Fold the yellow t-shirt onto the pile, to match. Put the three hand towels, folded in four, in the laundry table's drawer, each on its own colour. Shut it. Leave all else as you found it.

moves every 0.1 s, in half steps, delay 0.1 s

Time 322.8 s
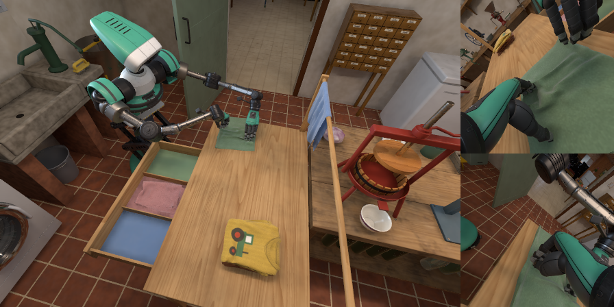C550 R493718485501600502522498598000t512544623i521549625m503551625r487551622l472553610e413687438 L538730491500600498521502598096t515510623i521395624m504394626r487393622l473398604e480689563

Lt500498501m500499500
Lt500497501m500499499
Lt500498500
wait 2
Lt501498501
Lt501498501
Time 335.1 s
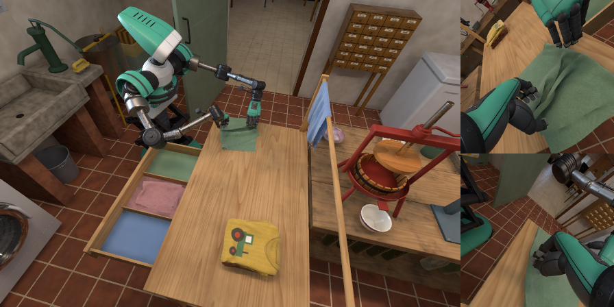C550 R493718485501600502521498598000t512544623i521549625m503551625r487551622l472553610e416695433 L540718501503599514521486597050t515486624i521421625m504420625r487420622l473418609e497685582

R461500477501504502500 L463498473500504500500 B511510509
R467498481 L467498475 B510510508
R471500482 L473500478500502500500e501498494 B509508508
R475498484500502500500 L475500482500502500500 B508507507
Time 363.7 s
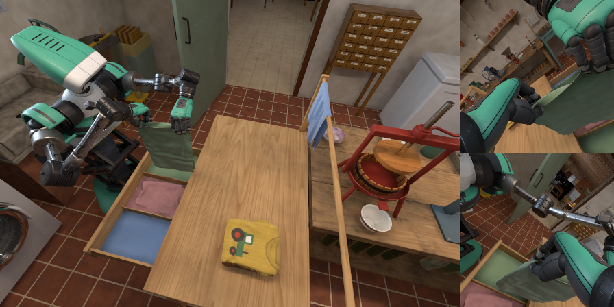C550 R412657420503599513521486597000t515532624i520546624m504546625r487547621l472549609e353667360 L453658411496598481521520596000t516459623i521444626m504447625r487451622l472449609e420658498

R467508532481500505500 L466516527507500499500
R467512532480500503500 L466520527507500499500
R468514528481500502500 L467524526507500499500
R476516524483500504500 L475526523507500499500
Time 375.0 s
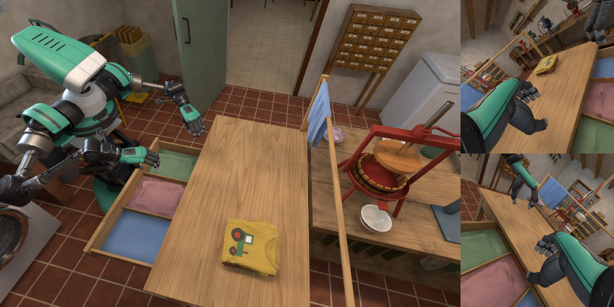C550 R422684386523597509591475533050t515515625i521579626m504579625r487580622l472582609e318675345 L463683433517595475445531577050t515486624i521421625m504421625r488420621l472418609e420689532

R545422477500518484500 L517420486490484490500
R548416477502520483500 L516416482490484490500e513460472
R550414476502520483500 L514416479490484490500
R549414478502520483500 L514414479491484489500
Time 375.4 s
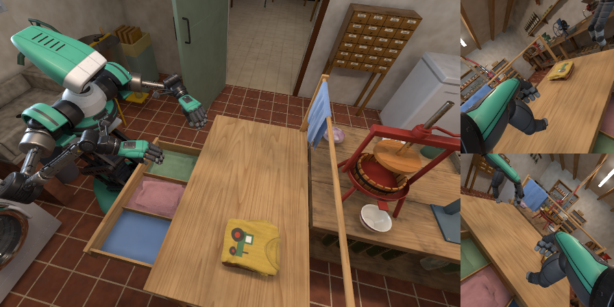C550 R433666380535593506592464518050t515515625i521579626m504579625r487580622l472582609e325671346 L468665430528591470438541567050t515486624i521421625m504421625r488420621l472418609e422682527

R549414481502520483500 L514416476491484489500
R549418481502520483500e541468516 L514418476490484490500
R546420481501520482500 L511422476490484490500
R543424483501520482500 L511424476488484489500
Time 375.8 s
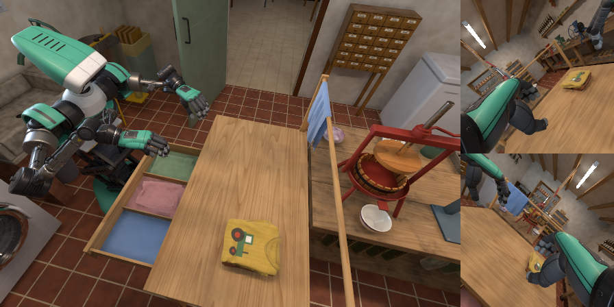C550 R443650376545589502589455506050t515515625i521579626m504579625r487580622l472582609e336666349 L471650426536588468434548558050t515486624i521421625m504421625r488420621l472418609e424673518

R540432486502520483500 L510430477488484489500
R536440487502520483500 L509436480488484489500
R531446488502520483500 L509444483490484490500
R525454490501520482500 L506456485490484490500
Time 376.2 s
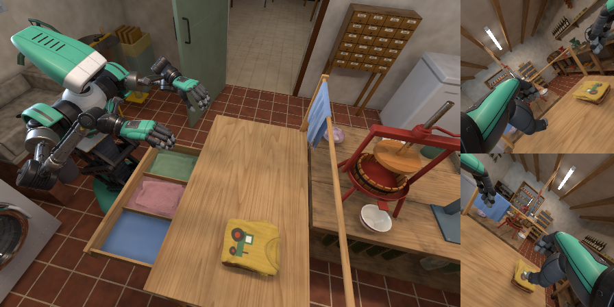C550 R453634372556583496583444492050t515515625i521579626m504579625r487580622l472582609e343660353 L474633420547582466432558545050t515486624i521421625m504421625r488420621l472418609e423665510

R518464493502520483500 L504466489491484489500
R509482498501512489500 L502480493494490492500
R503492500 L500492497
hold
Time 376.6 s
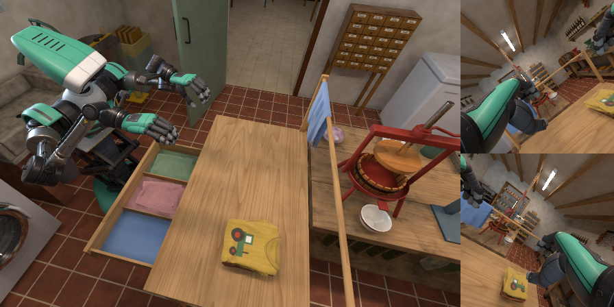C550 R457626370563577490575437481050t515515625i521579626m504580625r487580622l472582609e346658355 L476626418555577467431564535050t515486624i521421625m504421625r488420621l472418609e422661506

hold
hold
B501506501
B504516503
B507528504
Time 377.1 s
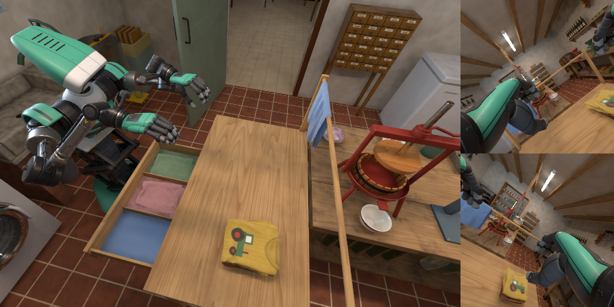C550 R457626370564576490574436481050t515515625i521579626m504579625r487580622l472582609e347659356 L476626418555576467432564534050t515486624i521421625m504421625r488420621l472418609e422661507

B510539507
B512549508
B514556510
B515562510
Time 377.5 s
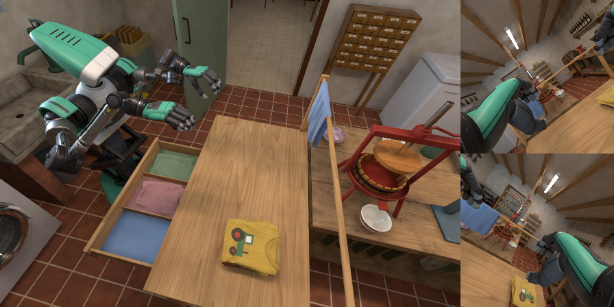C550 R471626388564577491575436483050t515515625i521579626m504579625r487580622l472582609e358659369 L488626436556576468431564533050t515486624i521421625m504421625r488420621l472418609e431661521

B516566511
B517567511
B517566512
B516563511
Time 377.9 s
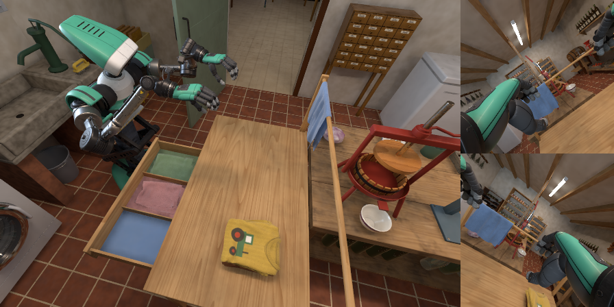C550 R487626412564577493575436485050t515515625i521579626m504579625r487580622l472582609e377659392 L503626461557576469430564531050t515486624i521421625m504421625r488420621l472418609e445661547

B514558510
B512550509
B510540507
B507529505
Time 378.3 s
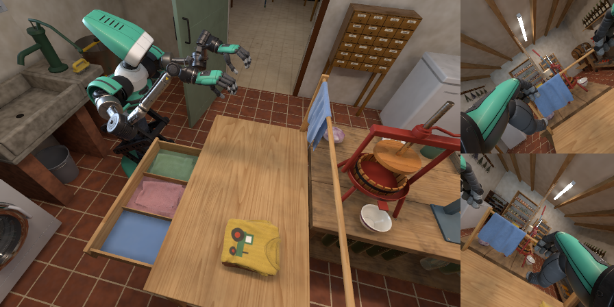C550 R504626438564577494576436487050t515515625i521579626m504579625r487580622l472582609e394659414 L519626487557576471429564528050t515486624i521421625m504421625r488420621l472418609e458661570

B504518503
B503507501
B505501501
B510499501
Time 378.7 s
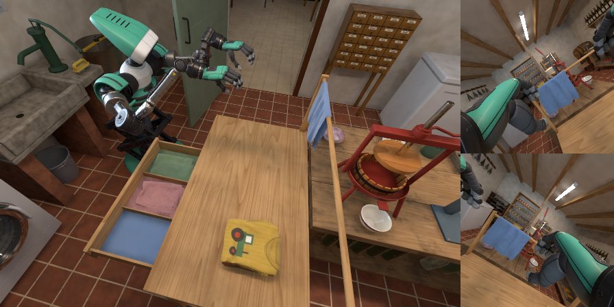C550 R509626447564577495576436488050t515515625i521579626m504579625r487580622l472582609e400659422 L523626496558576471429564528050t515486624i521421625m504421625r488420621l472418609e462662579

B517500502
B523500502
B528501503
B531501503
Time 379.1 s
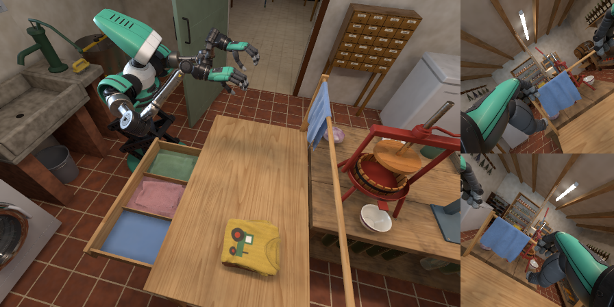C550 R515626445564576495576436488050t515515625i521579626m504579625r487580622l472582609e406659420 L529626494558576472429565527050t515486624i521421625m504421625r488420621l472418609e468661577

B533501504
B534500504
B535501504
B534501503
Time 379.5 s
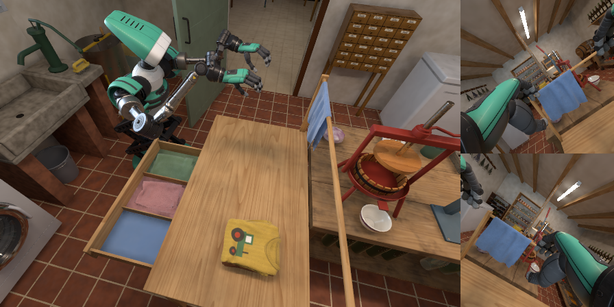C550 R531626443564577496576436489050t515515625i521579626m504579625r487580622l472582609e420659417 L544626492558576472428564527050t515486624i521421625m504421625r488420621l472418609e480661575

B531501503
B527500503
B522501502
B516501502
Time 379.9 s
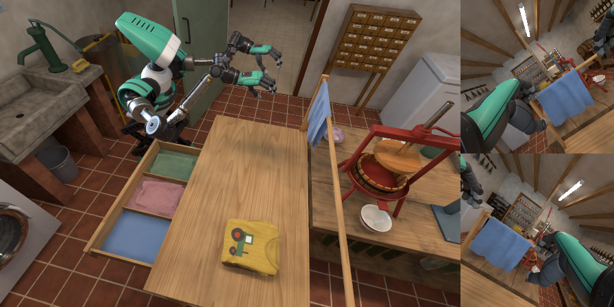C550 R543626441564577497576436490050t515515625i521579626m504579625r487580622l472582609e434659414 L556626491558577473428564526050t515486624i521421625m504421625r488420621l472418609e492662573

B509500501
hold
B501500500
B502500500
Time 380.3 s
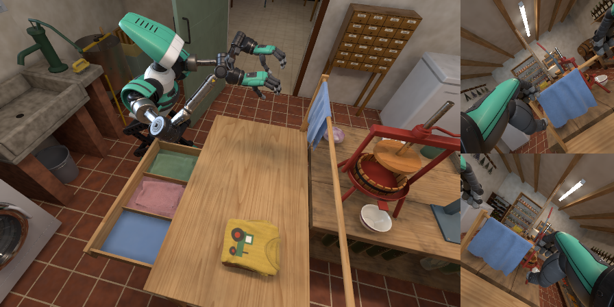C550 R547626440564577497576436490050t515515625i521579626m504579625r487580622l472582609e439659413 L560626490559576473428564526050t515486624i521421625m504421625r488420621l472418609e496661572

B503500500
B504500501
B504501501
B505500501
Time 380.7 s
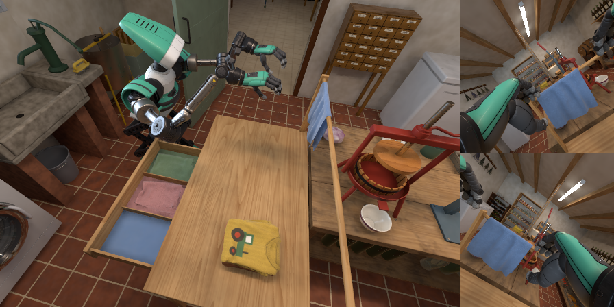C550 R549626440564577497576436490050t515515625i521579626m504579625r487580622l472582609e440659413 L561626490559576473428564526050t515486624i521421625m504421625r488420621l472418609e497662572

B506500500
B507500501
B508501501
B509500501
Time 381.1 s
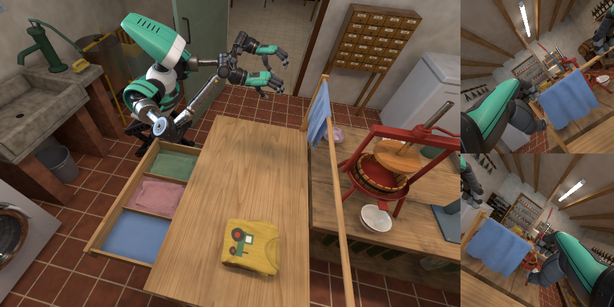C550 R551626440564577497576436490050t515515625i521579626m504579625r487580622l472582609e442659413 L563626490559576473428564526050t515486624i521421625m504421625r488420621l472418609e500661571

B509500500
B509500501
B510501501
B511500501
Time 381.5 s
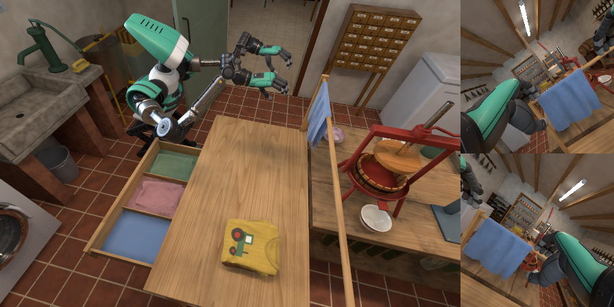C550 R555626440564577497576436490050t515515625i521579626m504579625r487580622l472582609e446659412 L567626489559576473428564525050t515486624i521421625m504421625r488420621l472418609e503662571

B511500501
B512500502
B512501501
B511500501
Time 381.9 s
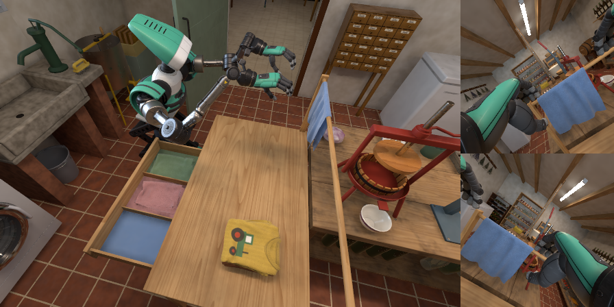C550 R560626439564577498576436491050t515515625i521579626m504579625r487580622l472582609e451659411 L572626489559576474428564525050t515486624i521421625m504421625r488420621l472418609e507662570

B511500501
B511500502
B511501501
B511500501
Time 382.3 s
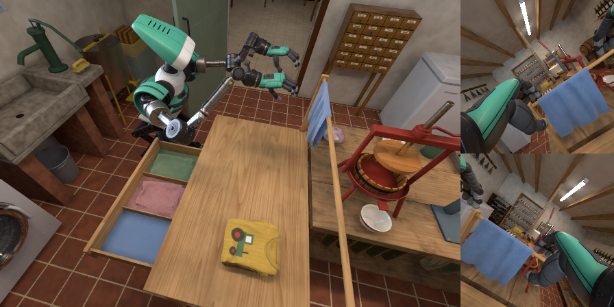C550 R564626438564577498576436491050t515515625i521579626m504579625r487580622l472582609e456659410 L576626488559576474428564525050t515486624i521421625m504421625r488420621l472418609e512661569

B511500501
B510500501
B509501501
B509500501
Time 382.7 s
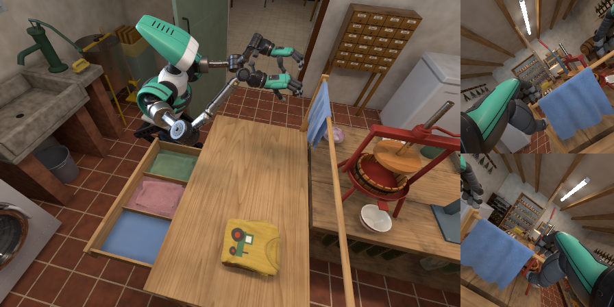C550 R569626438564577498576436491050t515515625i521579626m504579625r487580622l472582609e460659409 L581626488559576474428564525050t515486624i521421625m504421625r488420621l472418609e516661568

B508500501
B508500501
B507501501
B506500501
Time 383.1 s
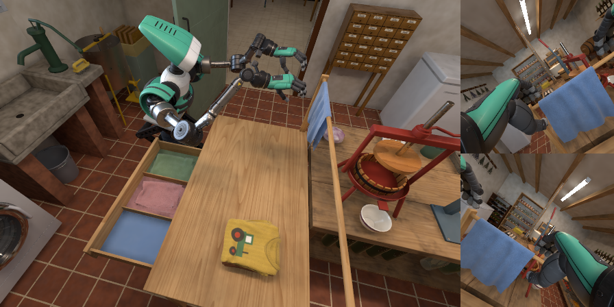C550 R572626438564577498576436491050t515515625i521579626m504579625r487580622l472582609e464659409 L584626488559576474428564525050t515486624i521421625m504421625r488420621l472418609e519661568

B504500500
B504500500
B503500500
hold
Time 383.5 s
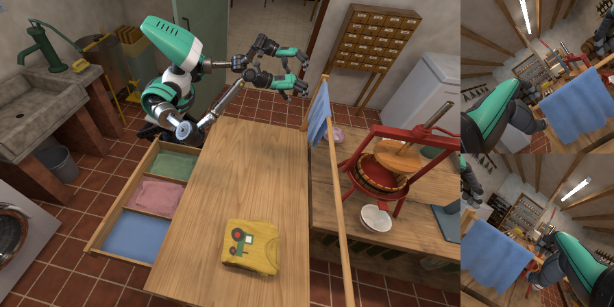C550 R574626437564577498576436491050t515515625i521579626m504579625r487580622l472582609e466659408 L586626487559576474428564525050t515486624i521421625m504421625r488420621l472418609e521661568

B501500500
hold
hold
hold
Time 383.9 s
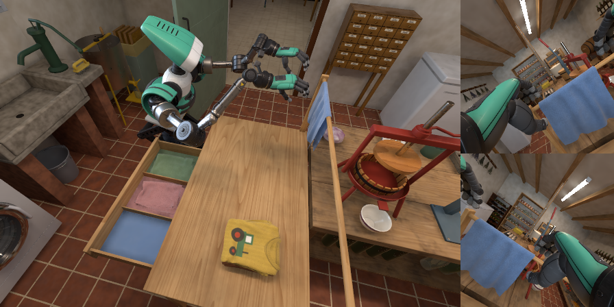C550 R575626437564577498576436491050t515515625i521579626m504579625r487580622l472582609e467659408 L586626487559576474428564524050t515486624i521421625m504421625r488420621l472418609e522661568

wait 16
R516500498499500496500 L519498495499500496500
R533500497499500493500 L541498490497500493500
R550504496498500491500 L560498485497500493500
R557504495500500490500 L570498482498500491500
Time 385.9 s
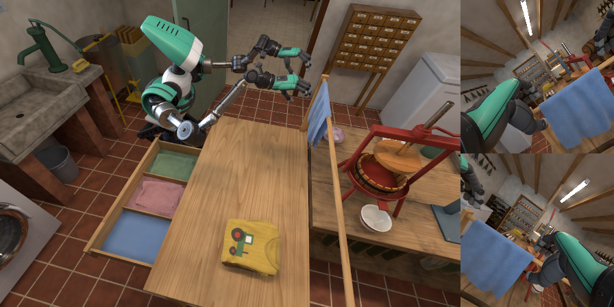C550 R577626437566575498575434492050t515515625i521579626m504579625r487580622l472582609e468659409 L589625487561575474429566524050t515486624i521421625m504421625r488420621l472418609e522661566

R562504491498500488500 L575496481497498490500
R561504490498500488500 L572496481496498488500
R557502491498500488500 L566496483496500488500
R552502492498500491500 L560496485497500490500
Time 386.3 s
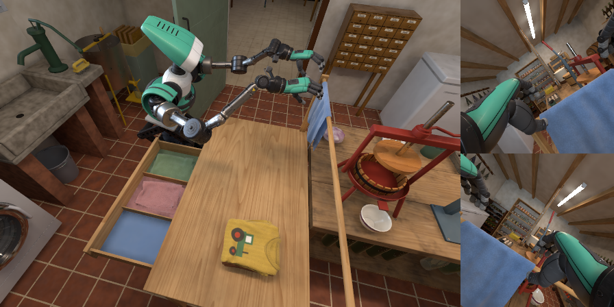C550 R590627435571570498570429492050t515515625i521579626m504579625r487580622l472582609e474660414 L605625483565571473433571522050t515486624i521421625m504421625r488420621l472418609e521659560

R548502493499500493500 L551498490
R542502492 L541502490
R537504491 L535504493
R532506492 L532504492
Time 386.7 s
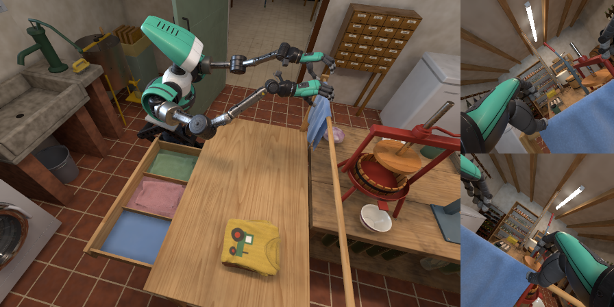C550 R601627433574567498567426493050t515515625i521579626m504579625r487580622l472582609e479659421 L617625480568568472436574521050t515486624i521421625m504421625r488420621l472418609e518655552

R526506494 L528504493
R522504495 L522506495
R516508498 L516510498e490484487
R513514497 L513516497e493492495
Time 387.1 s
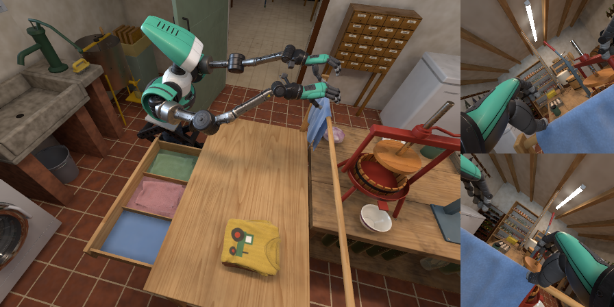C550 R607629432574567498567426493050t515515625i521579626m504579625r487580622l472582609e482657426 L623627479568567472436574521050t515486624i521421625m504421625r488420621l472418609e515650546

R512520498e501502502 L513520500e498498497
R510520497 L510520497
R504512499 L502510499499500498500
R500514500 L496510501
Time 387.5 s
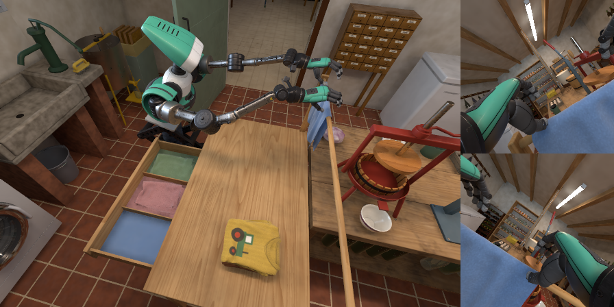C550 R610632431574567497566426493050t515515625i521579626m504580625r487580622l472582609e483657426 L625630478569567472436574521049t515485624i521421625m504421625r488420621l472418609e514649544

R501508502 L495510504t501502501
R500508500 L494510502t501504501
R500508500 L494510502t501506501
R502508499 L493512501t500508501
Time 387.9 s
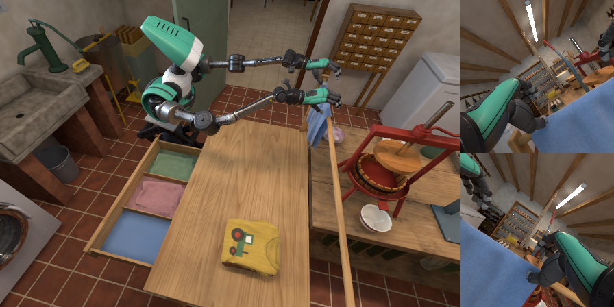C550 R610634432574567497566426493050t515515625i521579626m504579625r487580622l472582609e483659426 L624631478569566471437575521044t515480624i521421625m504421625r488420621l472418609e516652548

R502506499 L496514501t500510501
R504508499 L498516501t500509500e507508515
R504506499 L501514502
R503506500 L500512503
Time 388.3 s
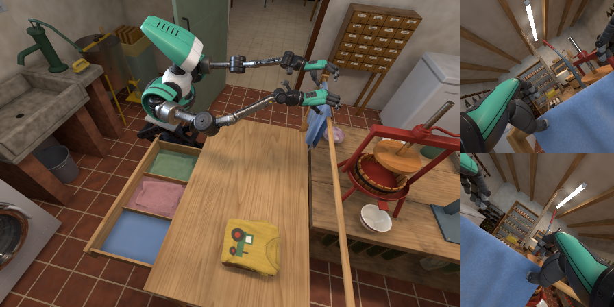C550 R610636431574567497566426493050t515515625i521579626m504579625r487580622l472582609e482660426 L623633478569567472436574521053t515489625i521421625m504421625r488420621l472418609e518654551

R503504500 L500512500t500499500
R504504499 L500510500t500497500
L502508499t500496500
R503500500
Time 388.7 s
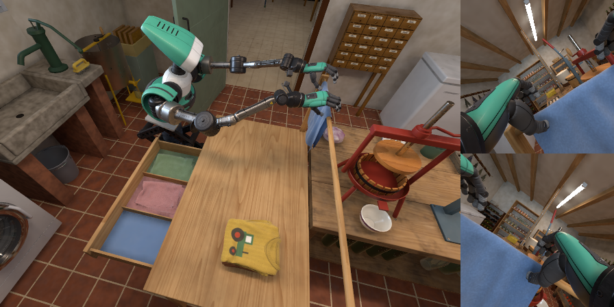C550 R611637431574567497567426493050t515515625i521579626m504579625r487580622l472582609e483660426 L623636479569567472436574521054t515490624i521421625m504421625r488420621l472418609e519656553

L500502500t500498500
R500500500
hold
hold
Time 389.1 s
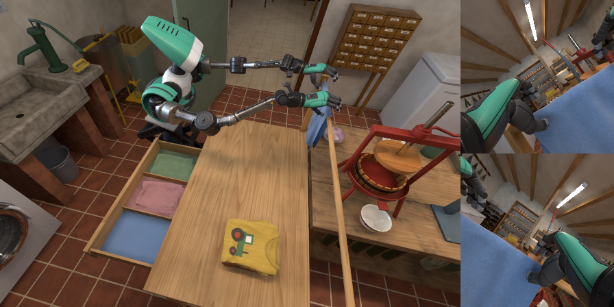C550 R611638431574567497567426493050t515515625i521579626m504579625r487580622l472582609e483660427 L623637478569567472436574521051t515487624i521421625m504421625r488420621l472418609e519656553

hold
hold
hold
hold
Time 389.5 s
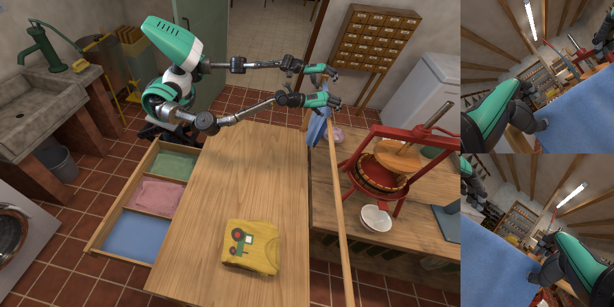C550 R611638431574567497566426493050t515515625i521579626m504579625r487580622l472582609e483660427 L623637478569567472436574521051t515487624i521421625m504421625r488420621l472418609e519656553

hold
hold
hold
hold
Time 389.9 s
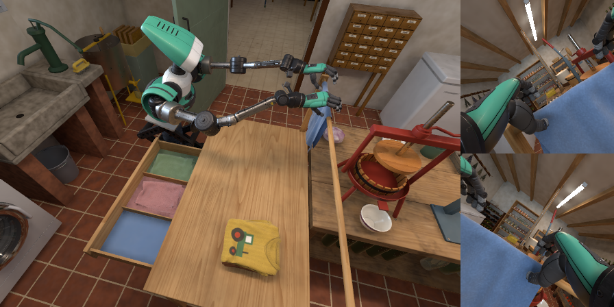C550 R611638431574567497566426493050t515515625i521579626m504579625r487580622l472582609e483660427 L623637479569567472436574521051t515487624i521421625m504421625r488420621l472418609e519656553

hold
hold
hold
hold
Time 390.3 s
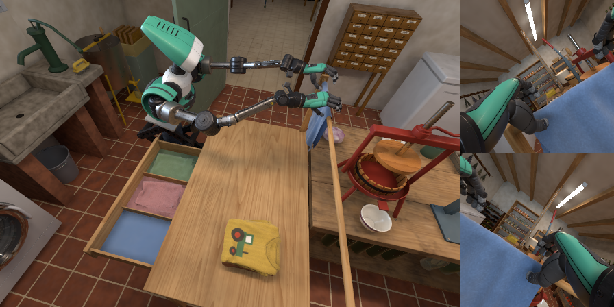C550 R611638431574567497566426493050t515515625i521579626m504579625r487580622l472582609e483660427 L623637479569567472436574521051t515487624i521421625m504421625r488420621l472418609e519656553

hold
hold
hold
hold
hold
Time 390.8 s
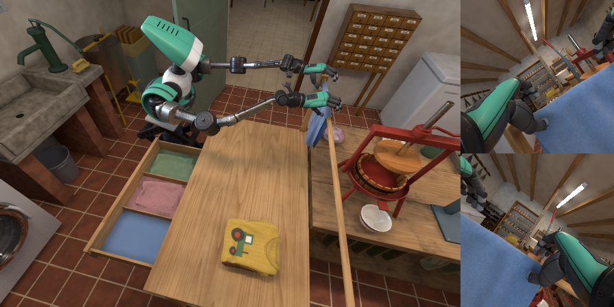C550 R611638431574567497566426493050t515515625i521579626m504579625r487580622l472582609e483660427 L623637479569567472436574521051t515487624i521421625m504421625r488420621l472418609e519656553

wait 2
R494492502 L498496501
R490484503 L496492501
R493478501 L496488501
R499480498 L496488501
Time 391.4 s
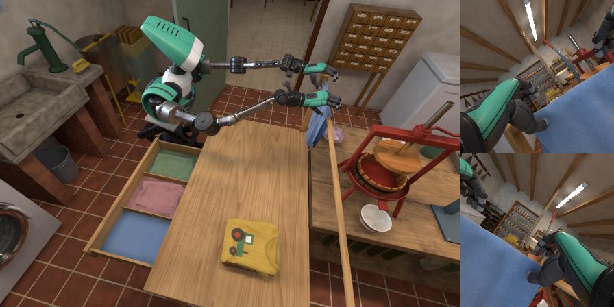C550 R611636431574567498566426493050t515515625i521579626m504579625r487580622l472582609e483660426 L623636479569567472436574521051t515487624i521421625m504421625r488420621l472418609e519656553

R507488499 L498490501
R512498498 L498490501t499499500
R509504498 L493492501
R503506500 L486496501
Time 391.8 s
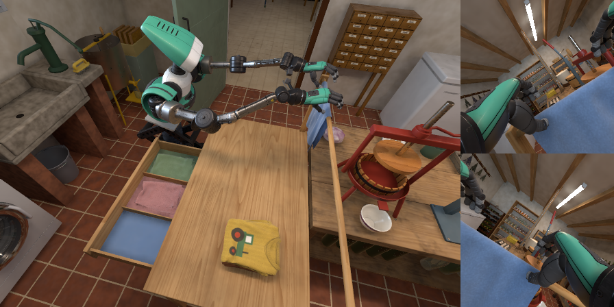C550 R612634431574567497567426493050t515515625i521579626m504579625r487580622l472582609e484657429 L623634479569567472436574521051t515487624i521421625m504421625r488420621l472418609e518655552

R500508500 L490506503t500499500
R500508500 L498514501
R503508500 L503518498
R502506499 L504516499
